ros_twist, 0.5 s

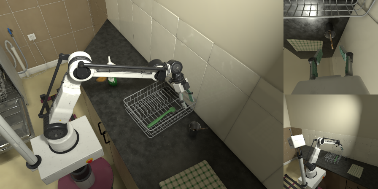R -267 -737 256, -53 -14 -83, 25 -97 0, 61. Camera -821 -82 1255, 57 -34 -75, -51 -86 -1

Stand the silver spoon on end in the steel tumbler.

finished: true
